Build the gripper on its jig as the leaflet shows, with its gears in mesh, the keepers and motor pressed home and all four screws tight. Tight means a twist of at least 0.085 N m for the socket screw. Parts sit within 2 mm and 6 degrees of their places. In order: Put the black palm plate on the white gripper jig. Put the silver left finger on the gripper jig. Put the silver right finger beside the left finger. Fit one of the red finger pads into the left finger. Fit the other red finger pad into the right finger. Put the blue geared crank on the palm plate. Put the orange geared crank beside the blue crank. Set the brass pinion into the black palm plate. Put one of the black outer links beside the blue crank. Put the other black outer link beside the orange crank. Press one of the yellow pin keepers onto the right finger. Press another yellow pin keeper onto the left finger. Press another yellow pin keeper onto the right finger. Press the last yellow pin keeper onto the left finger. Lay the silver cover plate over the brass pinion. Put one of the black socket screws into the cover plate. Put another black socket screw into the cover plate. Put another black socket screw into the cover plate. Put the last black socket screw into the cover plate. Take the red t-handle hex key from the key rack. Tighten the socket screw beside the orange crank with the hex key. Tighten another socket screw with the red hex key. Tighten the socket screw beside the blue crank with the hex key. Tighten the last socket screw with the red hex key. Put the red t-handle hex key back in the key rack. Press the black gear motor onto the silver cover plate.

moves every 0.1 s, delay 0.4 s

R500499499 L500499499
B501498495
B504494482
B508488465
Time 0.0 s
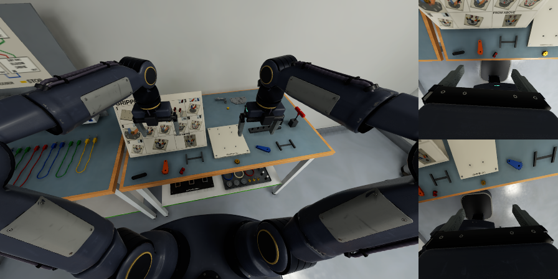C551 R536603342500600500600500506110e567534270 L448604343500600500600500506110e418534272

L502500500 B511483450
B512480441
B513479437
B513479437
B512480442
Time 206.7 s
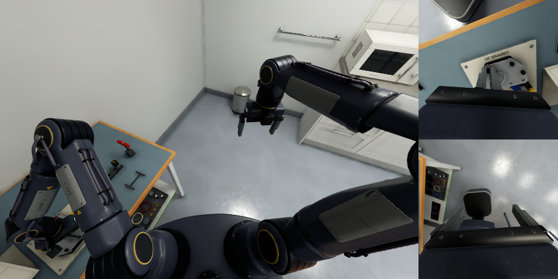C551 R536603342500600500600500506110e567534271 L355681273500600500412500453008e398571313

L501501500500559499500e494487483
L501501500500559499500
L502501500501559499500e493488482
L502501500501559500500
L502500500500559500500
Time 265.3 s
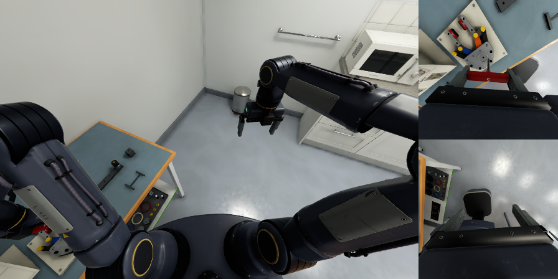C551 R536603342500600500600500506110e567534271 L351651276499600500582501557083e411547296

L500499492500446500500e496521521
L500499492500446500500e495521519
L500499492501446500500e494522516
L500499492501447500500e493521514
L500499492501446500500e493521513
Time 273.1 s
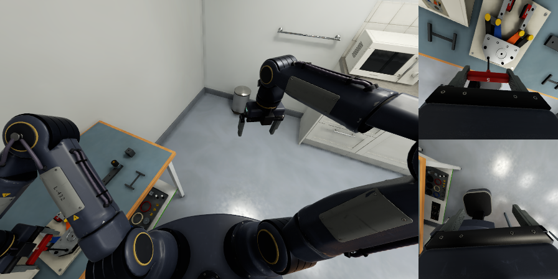C551 R536603342500600500600500506110e567534270 L349658261502600499496501600083e399565309

L501499499500440500500
L501500499500442500500e498519510
L501500499500441500500
L501499499500441500500e499518509
L501499499500442500500
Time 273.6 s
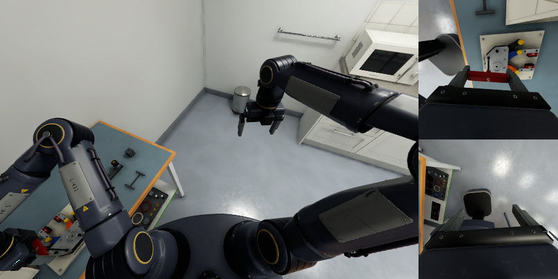C551 R536603342500600500600500506110e567534270 L349658261502600501408501540083e397576316

L501499499500441500500e500517508
L501499500500442500500
L501500500500449500500e500515506
L501500499500457500500
L501501499500469500500
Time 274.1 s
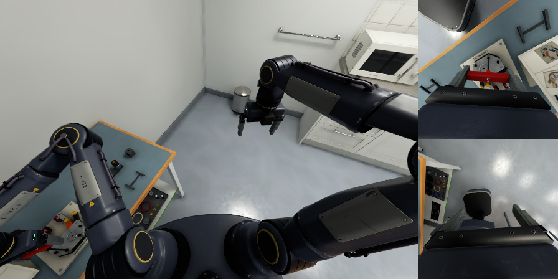C551 R536603342500600500600500506110e567534270 L349658261500600502424501435083e397586320

L500501499500481500500
L500501499500492500500
L501501499
L501503499
L501505499
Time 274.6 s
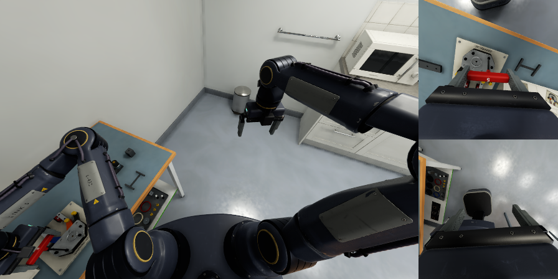C551 R536603342500600500600500506110e567534270 L349659261499600501483501401083e396591322

L501504499500500500500e500506502
hold
hold
L500501500500500500500
hold
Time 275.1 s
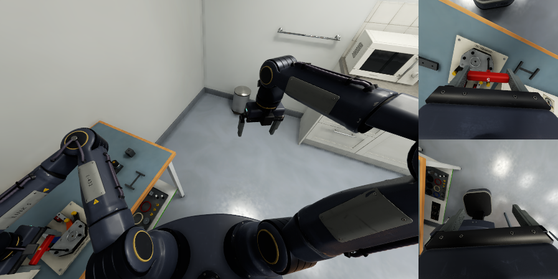C551 R536603342500600500600500506110e567534270 L349661261499600501485501401083e396592322

L500500499500504500500
L501500499500525500500
L501499499500547499500e501490498
L501499499500557499500
L501499499500558499500e501487496
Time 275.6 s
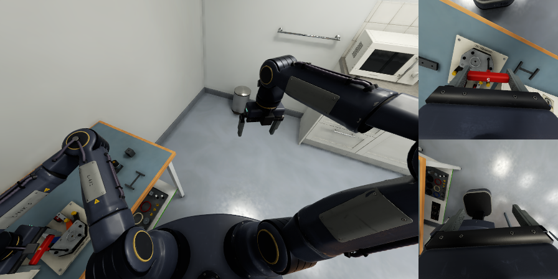C551 R536603342500600500600500506110e567534270 L349661261499600501483501401083e396593322

L501499499501558500500
L501499499501559500500e501485495
L501499499500558500500
L500499499500559500500e502484493
L500499499501559499500
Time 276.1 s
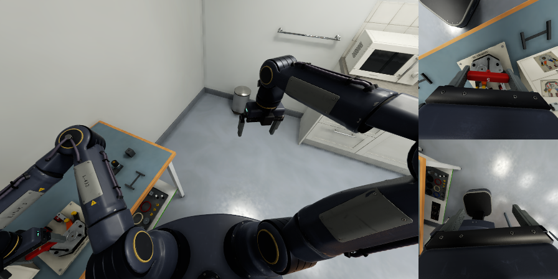C551 R536603342500600500600500506110e567534270 L349661261501600500408501461083e397585320

L500499499501560499500e501482491
L501499499501558500500
L501499500501558501500e503480490
L501499500501559500500
L500499500500559500500e503480487
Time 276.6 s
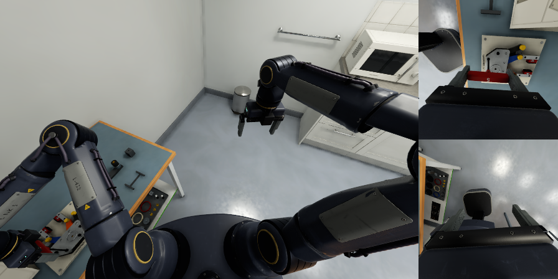C551 R536603342500600500600500506110e567534270 L349661261501600500424501565083e397576316

L501499500501560500500
L501499500501558500500e502478482
L501499500501559500500
L501499500501559500500e501478478
L501499500501560500500
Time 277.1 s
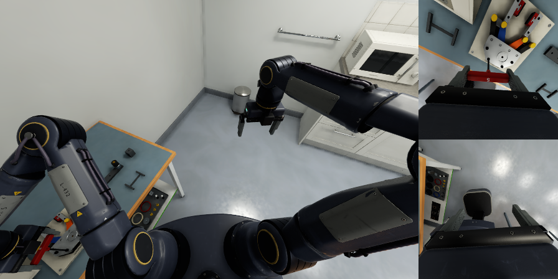C551 R536603342500600500600500506110e567534270 L349661261500600499524501597083e399565309

L501499500501559499500e501479474
L502499500501558499500
L502499500501559500500e500481471
L502499499502558500500
L502498499501555499500
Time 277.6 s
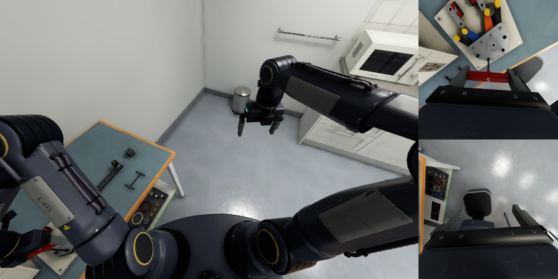C551 R536603342500600500600500506110e567534271 L349661261500600499598501522083e399553297

L502496499501534499500
L502493499500507500500e504493488
L501493500500477500500e505499504
L500496499500453500500e502508520
L500498499500442500500e501514530
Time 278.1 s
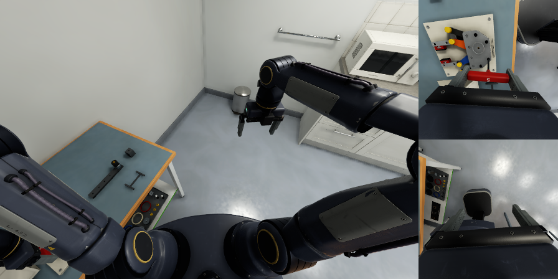C551 R536603342500600500600500506110e567534271 L350660261499600500574500433083e400545282

L500499499500441500500
L500499499500441500500e499519531
L500499499500441500500
L500500499500441500500e498523528
L501500499500441499500
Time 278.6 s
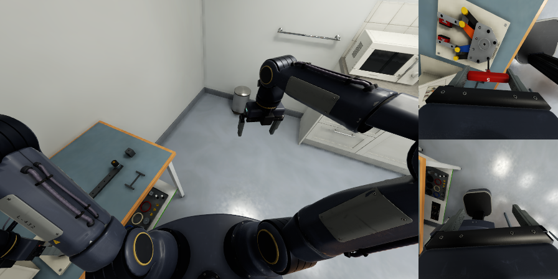C551 R536603342500600500600500506110e567534271 L349659261500600499600500505083e401549291

L501499498500441499500e497523523
L500499498500441500500
L500500499500441500500e497523519
L501499499500441500500
L501499499500440500500e497522515
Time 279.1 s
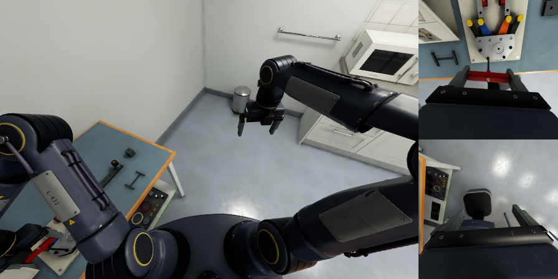C551 R536603342500600500600500506110e567534270 L349658261501600499539500592083e400561306

L501499498500440500500
L501500498500440500500e497521512
L501500499500440500500
L501499499500441500500e498519509
L501499499500440500500
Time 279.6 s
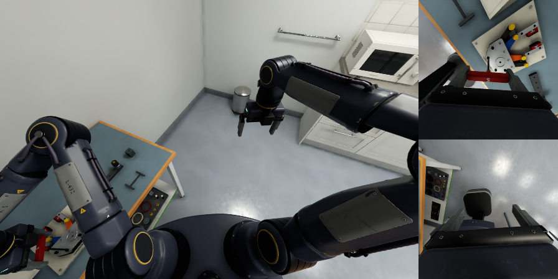C551 R536603342500600500600500506110e567534270 L349659261501600500435501576083e398573314

L501499499500442500500e499518508
L502499499500440500500
L501499499500440500500e499517507
L501500500500442500500
L501500500500447500500e500515506
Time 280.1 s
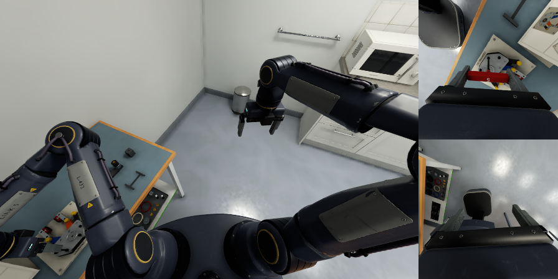C551 R536603342500600500600500506110e567534270 L349658261501600501403501475083e397583319

L501500499500457500500
L500500499500470500500
L501501499500482500500
L501501499500492500500
L501501499
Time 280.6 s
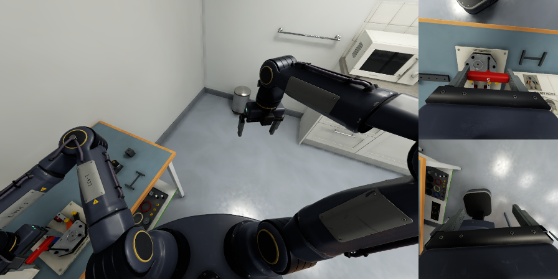C551 R536603342500600500600500506110e567534270 L350659261500600501469501405083e396591322

L500503499e500506502
L500505499500500501500
hold
L501501499500500500500
hold
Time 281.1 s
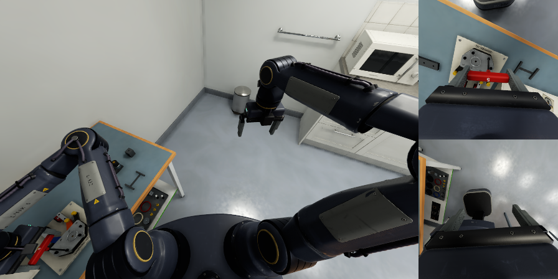C551 R536603342500600500600500506110e567534270 L350660261500600501485501401083e396593322

hold
L501500499500524499500
L501499499500549499500e500490497
L501499499500558499500
L501499499500558499500e501487496
L501499499500559500500
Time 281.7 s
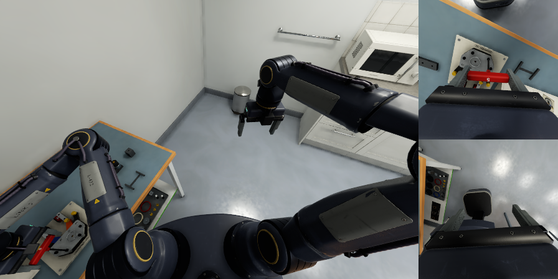C551 R536603342500600500600500506110e567534270 L350661261499600501471501404083e396592322

L501499499501559500500e501485495
L501499499501558500500
L500499499500558499500e501484494
L500499499500559500500e502484493
L501499499501559500500
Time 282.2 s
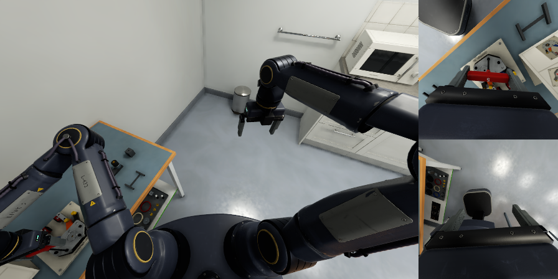C551 R536603342500600500600500506110e567534270 L350661261500600500404500472083e397586320

L501499499501560500500e502481491
L500499500500559500500
L500499500500559500500e503481489
L501499500501559500500
L501499500501559500500e502478484
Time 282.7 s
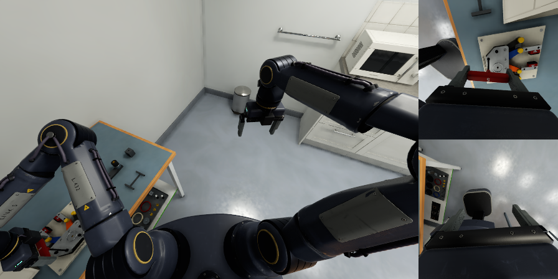C551 R536603342500600500600500506110e567534270 L349661261500600500440500580083e398575315

L501499500501558500500
L501499500501558499500e500479481
L501499500501559499500
L501499500501559500500e501478477
L502499500501559500500
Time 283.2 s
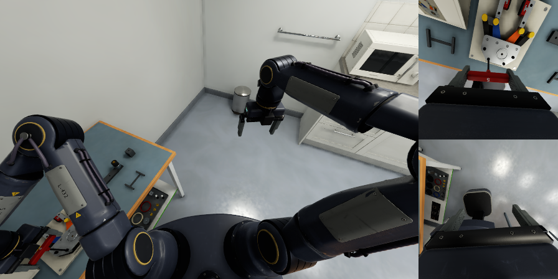C551 R536603342500600500600500506110e567534270 L349661261500600499545501589083e399563308

L502499500501558500500e501480473
L502499500501558499500
L502499500501560499500e499482470
L502498499501555499500e499481464
L502496499501534500500e502484469
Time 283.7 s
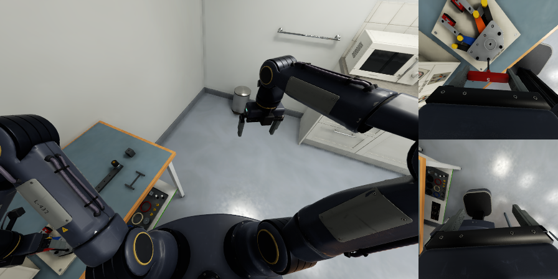C551 R536603342500600500600500506110e567534271 L349661261499600499600501500083e399552295

L502493499501508500500e504490481
L501493499500478500500e504497499
L500496499500455500500e502506516
L500498499500444500500
L500499499499441500500
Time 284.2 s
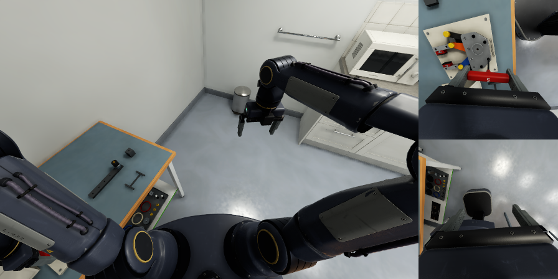C551 R536603342500600500600500506110e567534271 L350660261499600500574501433083e400544281

L500499499499441500500e498519532
L500499499500441500500
L500499499500441500500e497522528
L501500498500442500500
L501500499500441500500e497524524
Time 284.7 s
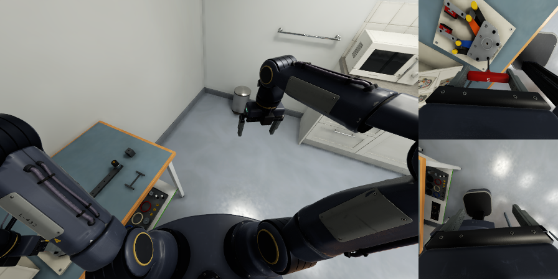C551 R536603342500600500600500506110e567534271 L349659261500600498597500525083e401550293

L501499498500441500500
L500499498500440500500e496524519
L500499499500440500500
L501500499500440500500e497523516
L501500499500442500500
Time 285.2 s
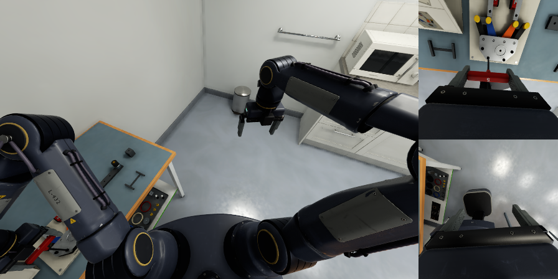C551 R536603342500600500600500506110e567534270 L349659261501600499521501598083e400562307

L501499499500442500500e497520512
L501499498500440501500
L501500499500441501500e498520510
L501499499500442500500
L501499499500441500500e498519508
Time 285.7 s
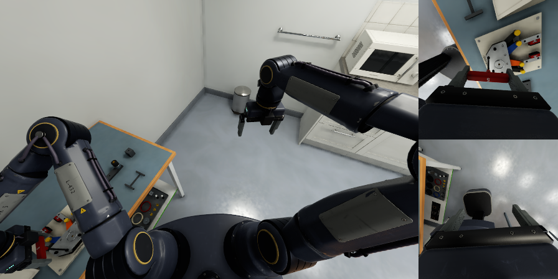C551 R536603342500600500600500506110e567534270 L349659261502600500421501561083e398574315

L501499499500440500500
L502500499500440500500e499518507
L501499499500443500500
L501499499500448500500e500514506
L501500500500455500500
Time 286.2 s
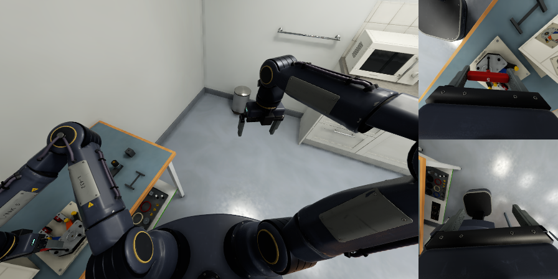C551 R536603342500600500600500506110e567534270 L349659261500600501411501455083e397584319

L501501499500468500500
L500500499500481500500e500508503
L500501499500491500500
L500502499500497500500
L501503499
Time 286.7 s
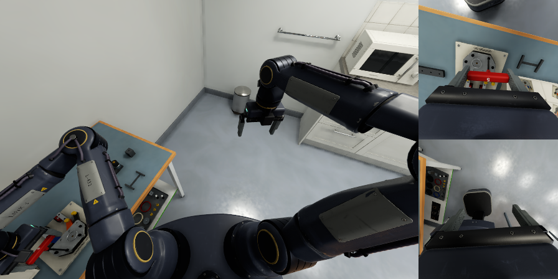C551 R536603342500600500600500506110e567534270 L350659261500600501477501403083e397590322

L501505499
hold
hold
L501500499500525500500
L501499499500549499500e501488497
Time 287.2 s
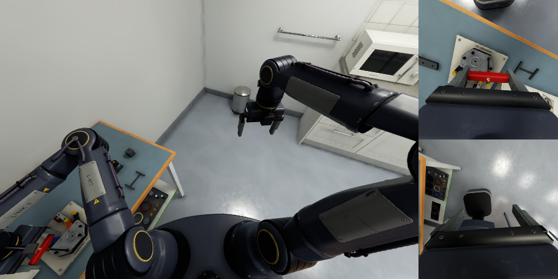C551 R536603342500600500600500506110e567534270 L350661261499600501485501401083e396593322

L501499499500558499500e500489496
L501499499500559499500
L501499499500559500500e502484495
L501499499501560500500e501485494
L501499499501559499500
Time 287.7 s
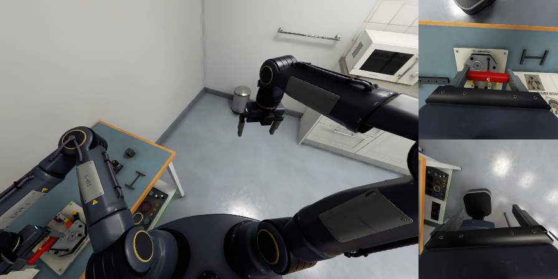C551 R536603342500600500600500506110e567534270 L350661261500600500434500425083e397589321

L500499499500559499500e501483493
L501499499501558500500
L501499499501559500500e502482492
L500499500501559500500
L500499500500558499500e502481489
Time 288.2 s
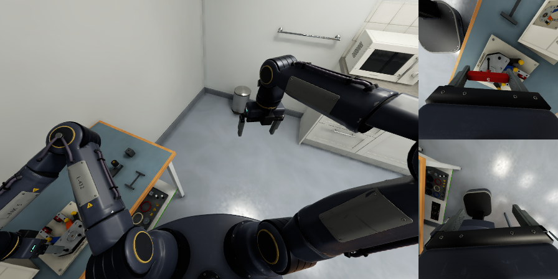C551 R536603342500600500600500506110e567534270 L349661261501600500403501526083e397580318

L500499500500559500500e503480488
L501499500501559500500
L501499500501559500500e502478483
L501499500501559500500
L501499500501558499500e501478480
